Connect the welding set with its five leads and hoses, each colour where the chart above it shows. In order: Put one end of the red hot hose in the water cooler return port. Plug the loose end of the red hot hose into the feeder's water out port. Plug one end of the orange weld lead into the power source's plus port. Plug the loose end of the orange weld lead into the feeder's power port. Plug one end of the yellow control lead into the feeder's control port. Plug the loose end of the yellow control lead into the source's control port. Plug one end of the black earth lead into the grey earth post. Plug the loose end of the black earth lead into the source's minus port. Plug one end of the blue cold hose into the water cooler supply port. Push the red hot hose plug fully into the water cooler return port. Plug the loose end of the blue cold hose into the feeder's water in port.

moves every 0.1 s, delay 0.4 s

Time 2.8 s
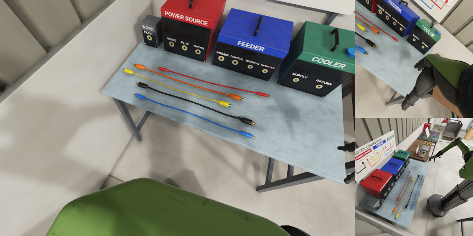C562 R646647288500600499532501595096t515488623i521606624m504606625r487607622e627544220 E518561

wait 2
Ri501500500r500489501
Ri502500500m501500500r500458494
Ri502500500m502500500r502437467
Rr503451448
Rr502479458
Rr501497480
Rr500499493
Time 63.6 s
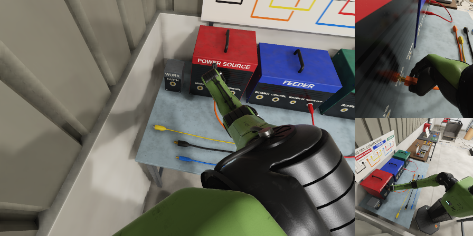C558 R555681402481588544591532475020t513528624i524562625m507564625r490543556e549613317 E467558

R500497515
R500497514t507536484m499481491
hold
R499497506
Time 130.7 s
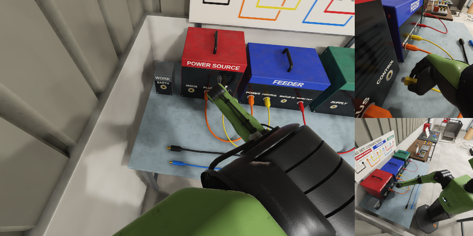C558 R564680385488588546596522483018t515529624i524562625m506562625r490543556e566619299 E467558

R502500517
R502499513
R502499509
R502499506501500500500
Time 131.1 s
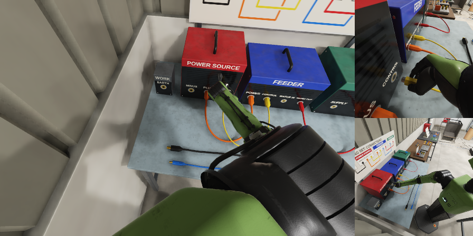C558 R564680390487587548596524483018t515529624i524562625m506562625r490543556e564618302 E467558

hold
hold
R500500503500500500500
hold
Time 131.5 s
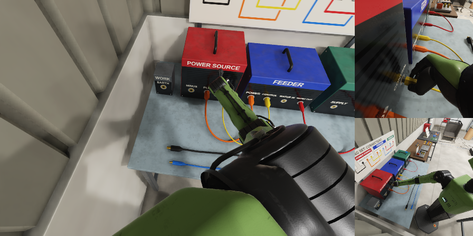C558 R565680396486586548595525483017t515530624i524562625m506562625r490543556e561616307 E467558

hold
R499499505
R499499508500500501500
R499499510
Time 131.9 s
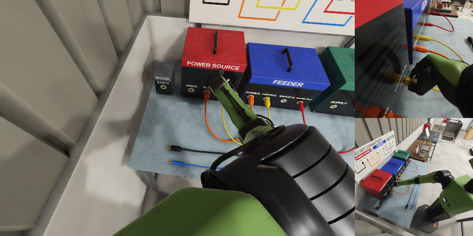C558 R566680397486586549595525483017t514530624i524561625m506562625r490543556e561616308 E467558

R499499511
R499499513501499501500
R499499515
hold
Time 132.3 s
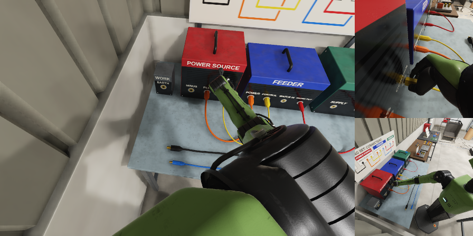C558 R566680398485586548595526483017t514530624i524561625m505562625r490543556e560616309 E467558

hold
R499500505
R498500501
R498500501
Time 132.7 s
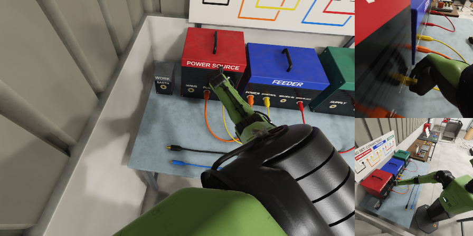C558 R566680401485586548595526483017t511530623i523560625m505563625r490543556e558615312 E467558

hold
hold
R498500500500500500500
R497500499t506535484
